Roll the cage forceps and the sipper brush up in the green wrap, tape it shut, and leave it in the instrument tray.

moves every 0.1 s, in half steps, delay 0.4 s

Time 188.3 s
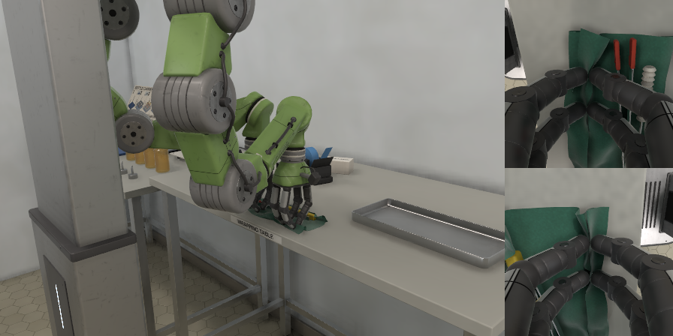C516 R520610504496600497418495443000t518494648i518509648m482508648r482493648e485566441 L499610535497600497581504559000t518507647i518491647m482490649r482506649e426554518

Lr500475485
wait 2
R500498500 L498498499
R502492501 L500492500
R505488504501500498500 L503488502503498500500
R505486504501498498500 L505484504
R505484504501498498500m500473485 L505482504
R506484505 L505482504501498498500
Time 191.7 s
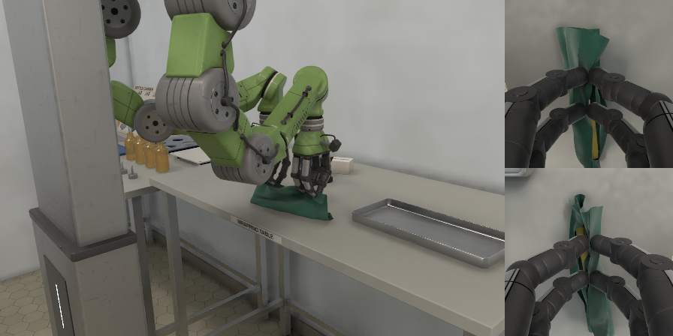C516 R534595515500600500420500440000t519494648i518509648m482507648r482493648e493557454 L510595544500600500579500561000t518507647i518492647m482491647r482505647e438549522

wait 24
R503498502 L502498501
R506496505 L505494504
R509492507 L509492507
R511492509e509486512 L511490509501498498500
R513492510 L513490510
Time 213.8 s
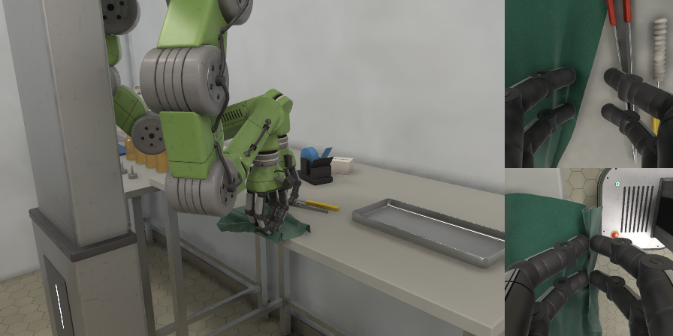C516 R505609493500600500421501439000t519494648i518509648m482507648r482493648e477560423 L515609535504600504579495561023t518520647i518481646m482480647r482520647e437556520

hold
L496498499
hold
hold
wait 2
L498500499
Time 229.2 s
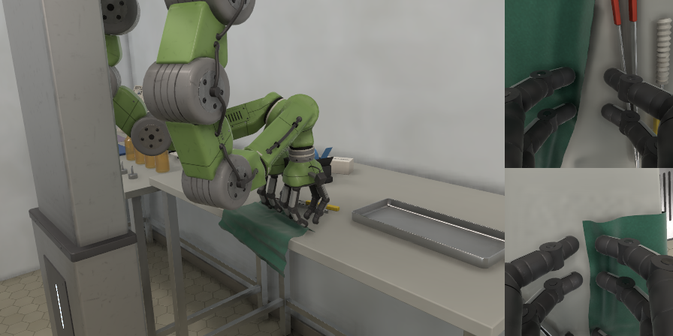C516 R528609501506600504409507459011t519485645i518512645m482513645r482487645e482562437 L515610535504600504579494561024t518520647i518480647m482481647r482520647e437556520

Rt500501500i500498500m500498500r500502500
Rt500501500i500499500m500497499r500504499
Ri500499500m500498500r500503499
Rt500501500i500501501m500499500r500502499
Rt500499501i500502502m500501501r500501500 Lm500498501
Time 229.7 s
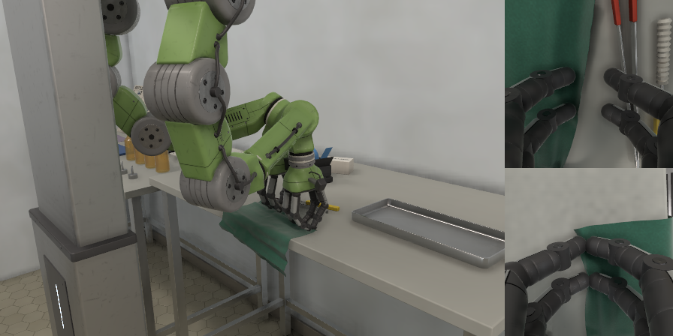C516 R528612501506600504409507459000t519491644i518505643m482507644r482493645e481563436 L515610535504600504579494561023t518520647i518480646m482480646r482520647e437556520

R498504499i500503502r500500501
Rm500502501r500499501
Ri500504502
R498504499t500499501
hold
R498502499 Li500499501
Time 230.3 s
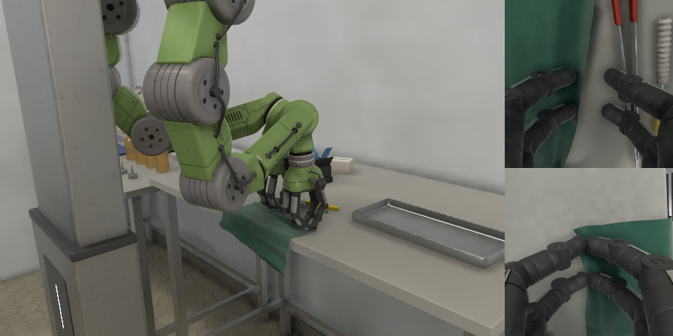C516 R528611501506600505409508459000t518491645i518505644m482507645r482493646e481563436 L515610535504600504579494561023t518520647i518480646m482480646r482520647e437556520

hold
Rm500502501
Lm500498501
hold
Lt500499500i500501500m500499501
R502504501t500498500i500504501m500502501r500499500 L497504500501500498500t500498500i500502500m500501500r500498500
R506502505500498500500t500496501i500506502m500505502r500496501 L499502502t500495499i500508498m500507498r500493498
R509502507500496500500t500495501i500508502m500507502r500494501 L498502503502500497500t500498500i500503500m500503500r500498500
R513502510500494500500i500508502r500494501 L501502506501500496500t500497499i500504499m500504499r500496499
R514504511500494500500t500498500i500507502m500506501r500496500 L501500506501500496500t500492497i500511496m500511496r500489496
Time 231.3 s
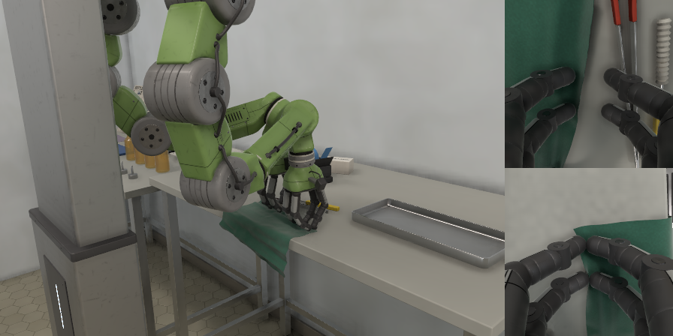C516 R528611501506600504409508459000t518491646i518506645m482508645r482492646e481563436 L515610535504600504579494561023t518519647i518480647m482480647r482520647e437556520

R516504512501494498500t500499500i500506502m500505501 L501502506t500499500i500502500m500501500r500498500
R514506514501494498500i500506502m500505501 L502500507501500498500t500496499i500507498m500507498r500494498
R514506514500494500500 L504500508t500504502i500494503m500495503r500505503
R513504513500494500500 L504502508501500498500
R514504514500494500500 L504504508i500494502
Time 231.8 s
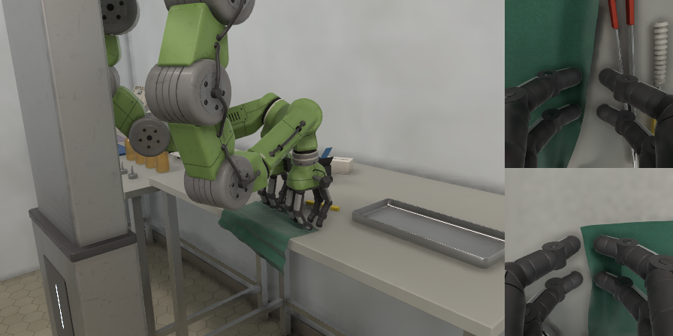C516 R531611503506600505411508455012t518485647i518513646m482514646r482486647e484563440 L515611536507600505579491561006t518512645i518490644m482489644r482511644e436557520

R515502517501494498500m500501500 L504506511i500495501m500496501
R515502520501492498500 L504504514
R517500521498492499500m500499500 L506504518i500496501m500496501
R517500524498492499500m500498500 L506502518
R516500525501492498500i500501501 L508502519
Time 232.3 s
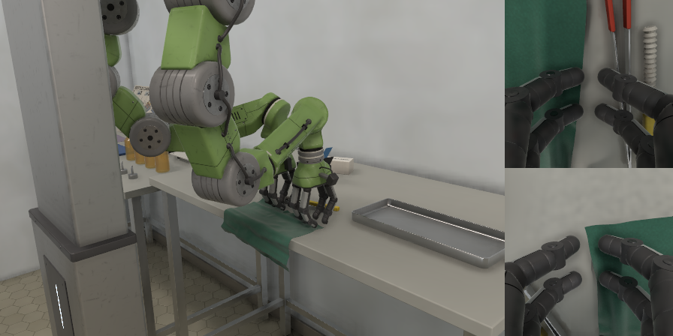C516 R535611507506600505413508451015t518485647i518516646m482517647r482485647e486563443 L516611538508600506579490561011t518515646i518488646m482487646r482514647e436557520

R514500524501492498500m500498500 L508502519i500498502m500498501
R514500521500492500500 L508502519
R515500520500492500500i500499500 L508502516m500499501
R515500520 L509502515
R516500518501496498500 L510502513
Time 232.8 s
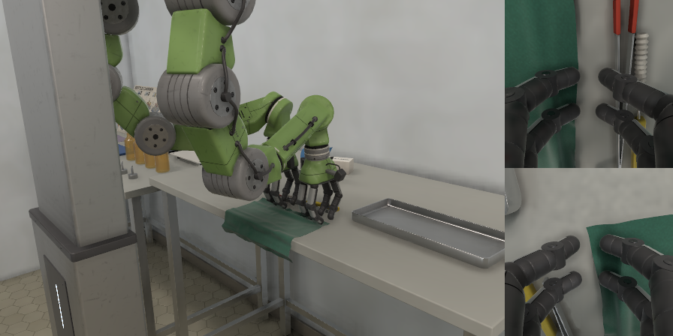C516 R539610512507600505416508446016t518485647i518518647m482516647r482485647e490562448 L518610542508600506579490561015t518515646i518484646m482484646r482515647e439556521

R516498515i500499500 L510502513
R516498512i500499500 L511500511m500501500
R514500511 L511500511i500499500
R514500511500498500500 L511500509i500501500
R514500511 L511500509
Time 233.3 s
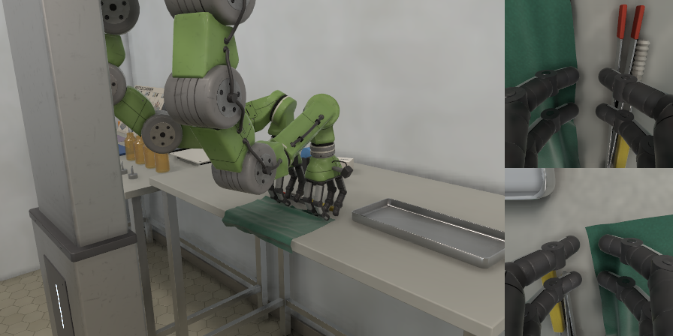C516 R544610518506600505420508441015t518485647i518516647m482515647r482485647e495561454 L521610546507600506579491561015t518515646i518484647m482483647r482515647e443556523

R514502511 L511500509
R513500510 L511500509
R513500510 L511500509
R514500511 L513500510i500500499m500501499
R514500511 L513500510
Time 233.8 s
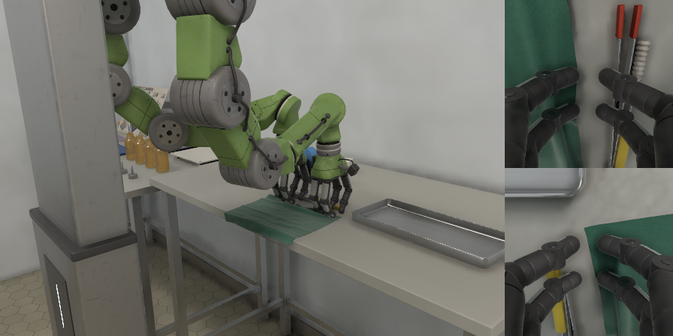C516 R548611521506600505420508440014t518485647i518515647m482515647r482485647e498560458 L525610549508600506579491561015t518515646i518484647m482484647r482515647e446555524

R513500510 L511500509
R511500509 L511500509
R511500509501498498500 L511500509
R511500509 L511502509
R511500509 L511502509i500500501
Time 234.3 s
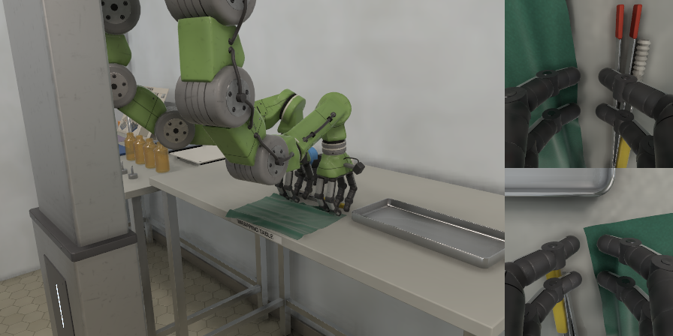C516 R552611524506600505420508440014t518485647i518515647m482515647r482485647e501559461 L528610552507600506579491561014t518515646i518485646m482485646r482515647e450554526

R511500509500500500500i500500499 L510502510m500499501
R509500507 L510500510
R509500507m500501500 L511502509i500499501
R508500506i500500501 L508502506
Ri500500501
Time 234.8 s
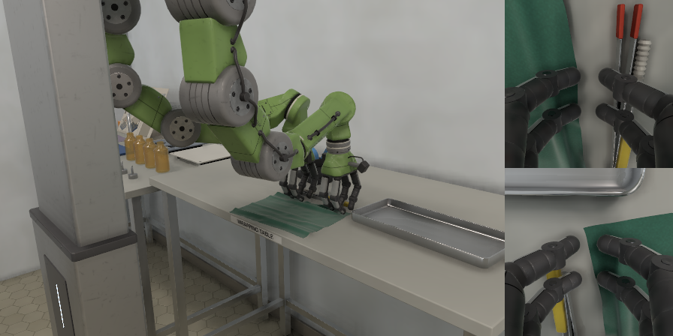C516 R554611526507600505421509439014t518485647i518515647m482515647r482485647e502558463 L531610554508600506579490561014t518515646i518485646m482485646r482515647e453553527

Rm500501500 L499502502
Li500499501
Li500498501
Ri500501500 Lm500499501r500501500
R497492500t500494500i500507500m500505500r500494500 L498496499t500505500i500493500m500494500r500505500
